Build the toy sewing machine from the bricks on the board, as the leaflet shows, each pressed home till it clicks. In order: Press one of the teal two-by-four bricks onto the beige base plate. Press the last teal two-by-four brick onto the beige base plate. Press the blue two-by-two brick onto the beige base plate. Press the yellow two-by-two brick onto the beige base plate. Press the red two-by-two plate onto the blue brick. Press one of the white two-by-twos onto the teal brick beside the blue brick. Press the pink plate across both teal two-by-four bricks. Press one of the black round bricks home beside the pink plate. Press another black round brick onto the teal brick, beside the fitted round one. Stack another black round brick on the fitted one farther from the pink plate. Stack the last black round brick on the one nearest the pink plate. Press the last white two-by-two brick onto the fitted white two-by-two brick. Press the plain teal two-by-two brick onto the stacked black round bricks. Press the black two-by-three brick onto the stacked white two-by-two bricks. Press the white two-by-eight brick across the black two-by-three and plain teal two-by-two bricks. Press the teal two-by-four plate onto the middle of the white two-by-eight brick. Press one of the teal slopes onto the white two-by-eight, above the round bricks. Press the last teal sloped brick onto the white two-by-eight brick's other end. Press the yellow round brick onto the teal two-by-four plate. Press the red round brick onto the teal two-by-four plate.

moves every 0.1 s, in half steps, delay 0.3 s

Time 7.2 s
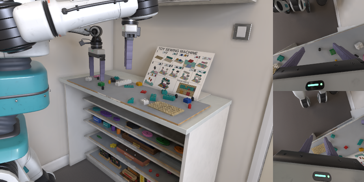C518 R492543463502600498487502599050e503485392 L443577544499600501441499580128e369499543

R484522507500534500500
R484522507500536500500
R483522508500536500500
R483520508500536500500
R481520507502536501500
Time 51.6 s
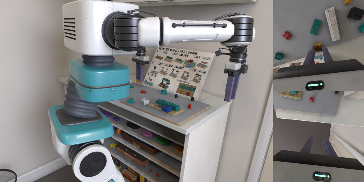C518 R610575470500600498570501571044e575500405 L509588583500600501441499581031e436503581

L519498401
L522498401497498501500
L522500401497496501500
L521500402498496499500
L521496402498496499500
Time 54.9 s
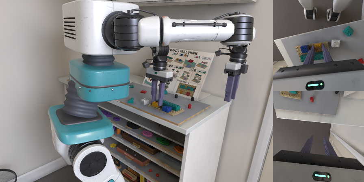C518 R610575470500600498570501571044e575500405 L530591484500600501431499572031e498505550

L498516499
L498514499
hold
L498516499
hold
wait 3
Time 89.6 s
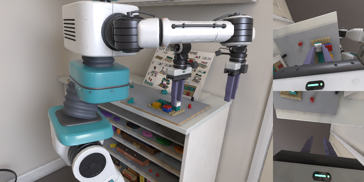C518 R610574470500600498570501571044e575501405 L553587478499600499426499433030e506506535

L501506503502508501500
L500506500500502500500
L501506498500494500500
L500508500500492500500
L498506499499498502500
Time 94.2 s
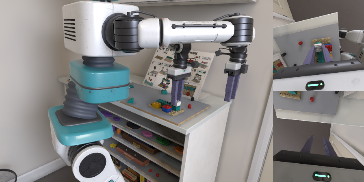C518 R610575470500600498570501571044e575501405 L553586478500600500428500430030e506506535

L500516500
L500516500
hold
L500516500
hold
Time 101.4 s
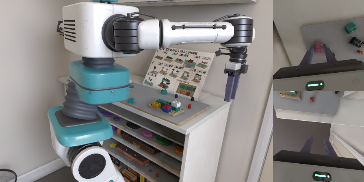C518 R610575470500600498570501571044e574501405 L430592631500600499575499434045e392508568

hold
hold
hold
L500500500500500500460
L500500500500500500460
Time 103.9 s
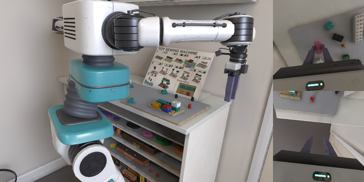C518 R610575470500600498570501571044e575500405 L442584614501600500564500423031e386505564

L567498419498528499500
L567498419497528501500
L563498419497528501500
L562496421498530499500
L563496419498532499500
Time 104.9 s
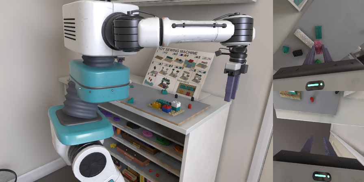C518 R610575470500600498570501571044e575500405 L478582569500600499514499401031e401506574

L563492422500530500500
L563496419498530499500
L567498419498532499500
L567498419498530499500
L565498418498530499500e610494482
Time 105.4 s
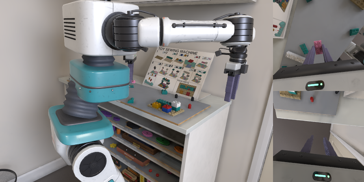C518 R610575470500600498570501571044e575500405 L496581546499600500484499401031e427504581

L565498418498530499500
L563498419498528499500
L561500418498526499500
L562500421499526497500
L563500422501524498500
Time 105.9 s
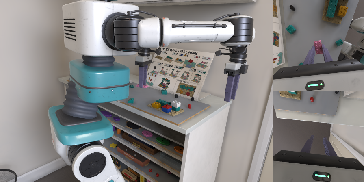C518 R610575470500600498570501571044e575501405 L515581523499600499456499410031e459503578

L564500420500522500500
L564498420498522499500e576498435
L560500427499518497500
L551506438499514497500
L537518457498510499500
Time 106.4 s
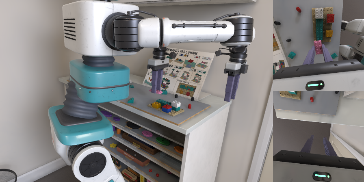C518 R610575470500600498570501571044e575501405 L532581501498600500436498423031e486505563

L523526474498506499500
L509526489
L502520497
L500510500
hold
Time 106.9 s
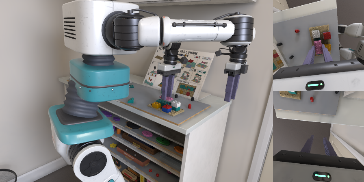C518 R610575470500600498570501571044e575500405 L543585488498600499428498430031e498507548

L500500500
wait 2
L508504495
L515506491500498500500
L511506493
L504506498
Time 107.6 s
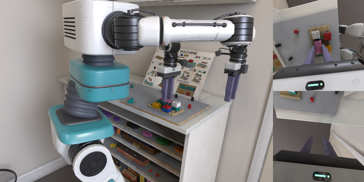C518 R610575470500600498570501571044e575500405 L543587488499600499428498430031e499508548

hold
hold
hold
hold
hold
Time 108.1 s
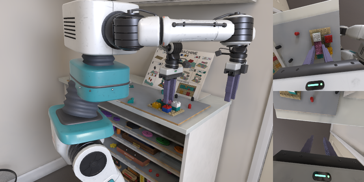C518 R610575470500600498570501571044e575500405 L545588486499600499429498430031e500509546

hold
L498500499
hold
hold
hold
L500500500500498500500
L500498500
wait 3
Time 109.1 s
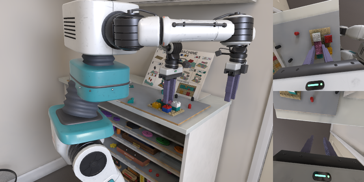C518 R610575470500600498570501571044e575500405 L545588486499600499430498429031e500509546

L499504502
L499508502
L500512500
L500516500
L500520500
L500522500
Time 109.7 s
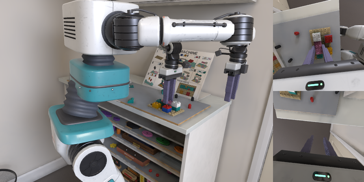C518 R610575470500600498570501571044e575500405 L545589486499600499430499429031e500509546

L500524500
L500520500
L500522500
L500524500
hold
L500526500
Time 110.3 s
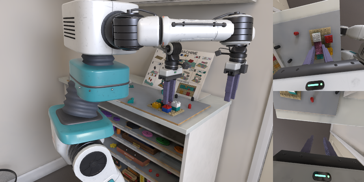C518 R609574470500600498570501571044e575500405 L545590486499600499429499429031e500510546

hold
hold
L502502501
L500502500
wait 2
L498502499500500500515
L500502500500500500507
hold
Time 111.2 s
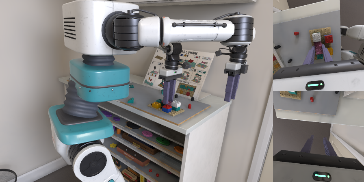C518 R610575470500600498570501571044e575500405 L545590486499600499430499429031e500510546

hold
hold
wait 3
R500500500500500500490 L500492500
L500482500
L499468502
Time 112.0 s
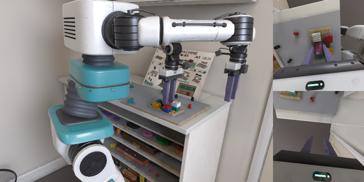C518 R610575470500600498570501571044e575500405 L545590486499600499430499429038e500510546

L495456504
L482456522500496500500
L462466542500492500500
L447482559500488500500
L436496571500488500500
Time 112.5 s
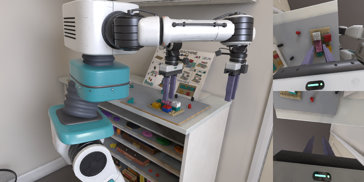C518 R610575470500600498570501571034e575500405 L544583487499600499430499429038e499506547

L433502576499486502500
L433502576501484503500
L434500575501484503500
L434500575501484503500
L433502576502482501500
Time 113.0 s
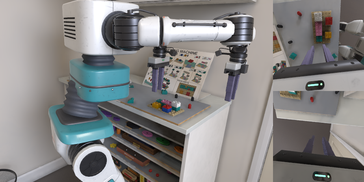C518 R610575470500600498570501571034e575500405 L530578503500600499438499422038e484504564

L431506577502482501500e396496541
L429508579499482502500
L431506577499480502500
L431506577501480503500
L432502575502480501500
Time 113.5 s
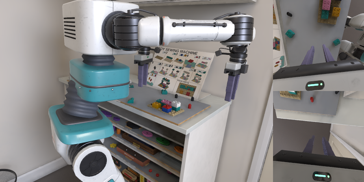C518 R610575470500600498570501571034e575500405 L511579525500600499451499413038e458503578

L433500573502480501500
R499500502 L434500575502480501500
R496502507 L434502575501480503500
R490502515 L434502575501480503500
R485502528 L432504575502480501500
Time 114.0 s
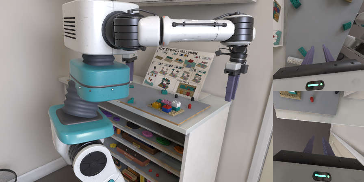C518 R610575470500600498570501571034e575500405 L492580546500600498469499405038e424504581

R478502538 L430504574502480501500
R470504552 L432502575500482500500
R462508564 L436500576500482500500e439504462
R455510576 L436500576502482501500
R450508584 L433500576502482501500
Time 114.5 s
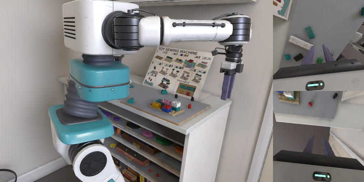C518 R606575476500600498570501571034e574500409 L473580567500600499488499401038e397505572

R447510587502500501500 L432502575502484501500
R444514590e487510539 L433504573502484501500e471510475
R445514591500500500500 L434504575502486501500
R449516589 L434504575502486501500
R456530574 L438508569499488502500
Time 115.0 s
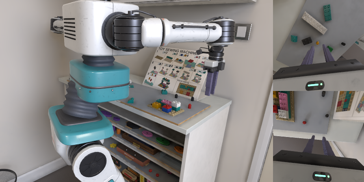C518 R594577497500600498570501571034e570503427 L454581588501600498505498400038e383505562

R470540552 L448510557500490500500
R485548528 L465522537
R494548510 L480534521502498501500e502506501
R501536503e494514506 L492532509
R503522499 L499520502
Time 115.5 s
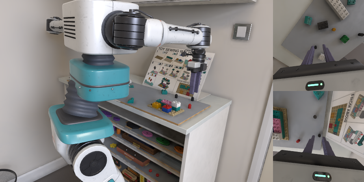C518 R581584518499600498571502571034e559508448 L437582607501600498517498402038e380506558

L498510499
L500504500
hold
hold
R503500499
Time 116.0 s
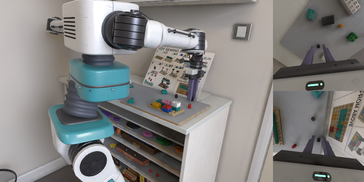C518 R580593519500600498570502571034e556512450 L434589610500600498518498402038e380506559

R506500499
hold
hold
R500500500
hold
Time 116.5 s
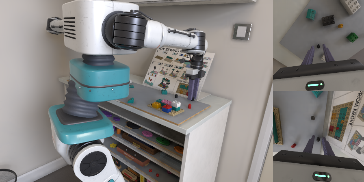C518 R581593519500600498571501571034e556512450 L434589610500600499518499402038e380506559

R500500500500500500466
hold
hold
hold
hold
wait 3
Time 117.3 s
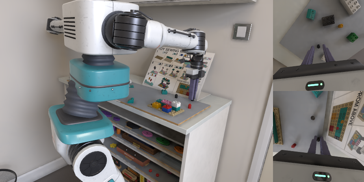C518 R581593519500600498570501571014e556512450 L434589610500600499518499402038e380506559

R500494500
R501484498
R501470498
R499460497
R486452491
R468452483
R448466470
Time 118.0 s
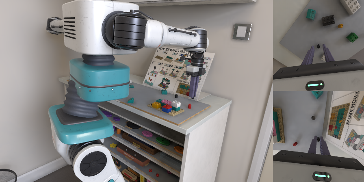C518 R581588518500600498570501571014e557510449 L434589610500600499518499402038e380506559

R430482461
R421492457
R418496458
R418498458
R416498457
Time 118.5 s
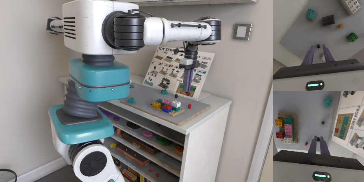C518 R568579511501600499570500571014e565502438 L434589610500600499518498402038e380506559

R416498457
R420500459
R426502463
R439508466
R457518478e500500500
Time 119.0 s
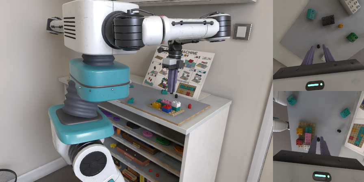C518 R545578499500600499570500571014e569498429 L434589610500600499518498402038e380506559

R476528490
R489526495
R497520498
R500510500
hold
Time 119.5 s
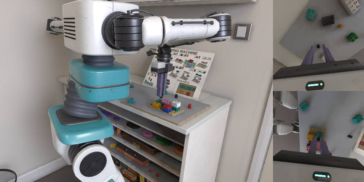C518 R533582493500600498570501571014e569498429 L434589610500600499518499402038e380506559

hold
R500502500
R500504500
R499504502
R501504503
hold
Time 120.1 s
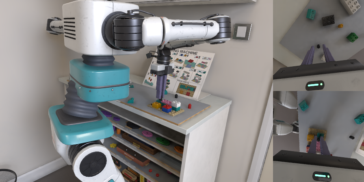C518 R532584493500600498570501571014e569500429 L434589610500600499518499402038e380506559

hold
hold
R499500497
hold
R501500498
hold
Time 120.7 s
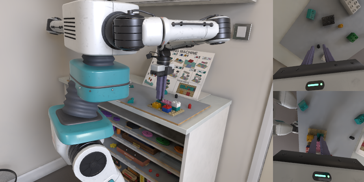C518 R533585493500600498570501571014e569501429 L434589610500600499518499402038e380506559

hold
hold
R500504500
R500510500
R500514500
R500514500
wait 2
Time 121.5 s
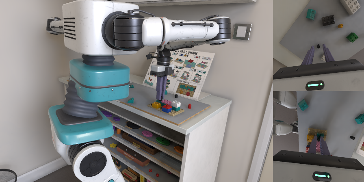C518 R533586493500600498570501571014e569501429 L434589610500600499518499402038e380506559

R500512500
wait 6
R500500500
hold
hold
hold
R500500500500500500518
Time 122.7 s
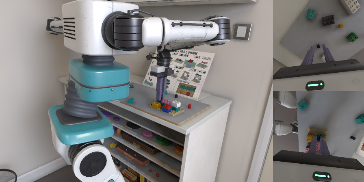C518 R533586493500600498570501571014e569501429 L434589610500600499518499402038e380506559

hold
hold
hold
hold
hold
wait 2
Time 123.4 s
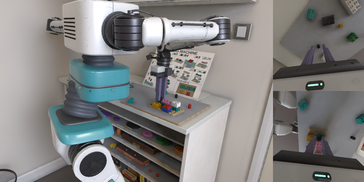C518 R533586493500600498570501571032e569501429 L434589610500600499518499402038e380506559

R501494498
R501484498
R500472500
R504464505500502500500
R520468524500506500500
R536480544500512500500
R545494559500518500500
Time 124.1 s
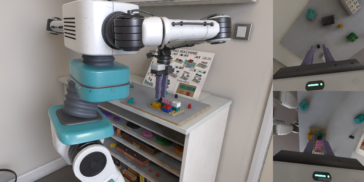C518 R533583493500600498570501571032e569499428 L434589610500600499518499402038e380506559

R552504568500520500500
R555510570501522498500
R555512570501524498500
R557512571501524498500
R558516569503524499500
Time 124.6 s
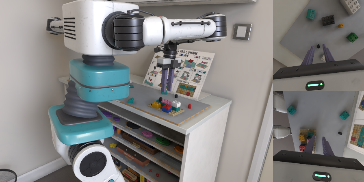C518 R543578505499600498579502561032e567499435 L434589610500600499518499402038e380506559

R549526557503520499500
R539536543502514497500
R521542527502508497500
R507544511
R502534504501502498500
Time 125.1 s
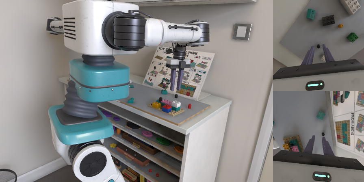C518 R558583524498600498590503543032e557505449 L434589610500600499518499402038e380506559

R501520503
R499510502
hold
hold
hold
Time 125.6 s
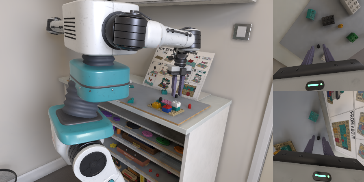C518 R560592528499600499592502539032e553511454 L434589610500600499518499402038e380506559

R500500500500500500468
hold
hold
hold
hold
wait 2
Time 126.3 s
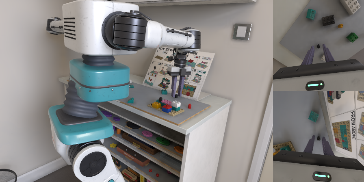C518 R560593528499600499592501539024e553512454 L434589610500600499518499402038e380506559

hold
R502494501
R502484501
R502472501
R499462497
R489454488500506500500
R477450473500512500500
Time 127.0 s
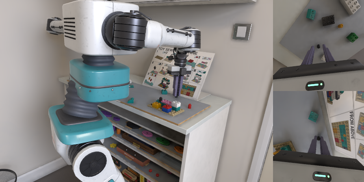C518 R560591528499600499592501539014e553511454 L434589610500600499518499402038e380506559

R461460457500516500500
R451472443499522502500
R445480437497524501500
R442484438497526501500
R441488437498526503500e519474462
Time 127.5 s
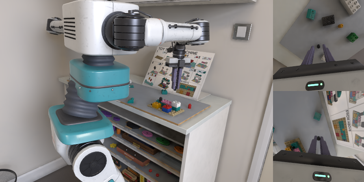C518 R555579523500600500595500531014e560503447 L434589610500600499518498402038e380506559

R445492437498524503500
R451504443497520501500
R458520455497514501500
R474532477499508502500
R490538494499504502500
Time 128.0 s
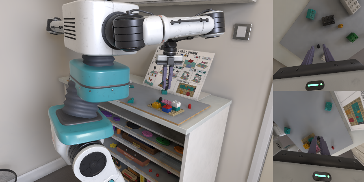C518 R540575506499600500600501508014e566495434 L434589610500600498518498402038e380506559

R497532501
R499520502
R500510500
hold
hold
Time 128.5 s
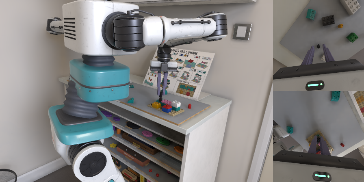C518 R534583500499600498600501501014e567498433 L434589610500600499518499402038e380506559

hold
R499502497
R499504494
R499504494
R499504497
hold
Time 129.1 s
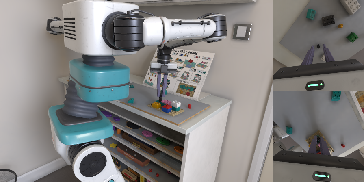C518 R534584500499600499600501501014e567499433 L434589610500600499518499402038e380506559

hold
hold
hold
R499500502
hold
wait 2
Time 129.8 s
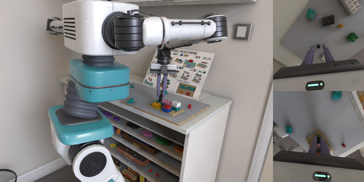C518 R534585499499600499600501501014e568499433 L434589610500600499518499402038e380506559

R500504500
R498508499
R498512499
R498514499
R500512500
R500512500
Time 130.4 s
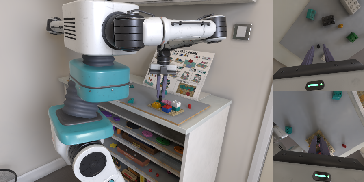C518 R534586499499600499600501501014e567500433 L434589610500600499518499402038e380506559

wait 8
R500502500
hold
R498502499
hold
hold
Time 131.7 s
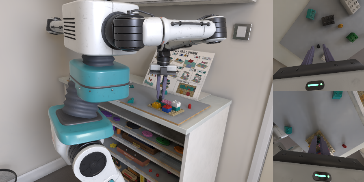C518 R534586499499600499600501501014e567500433 L434589610500600499518499402038e380506559

hold
R500502500500500500514
R500502500500500500512
hold
hold
hold
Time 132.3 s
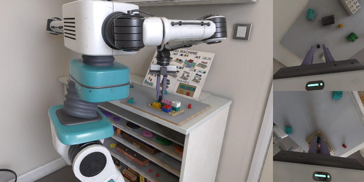C518 R534586499499600499600501501016e567500433 L434589610500600499518499402038e380506559

R500500500
hold
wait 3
R500492500
R500482500
R500466500
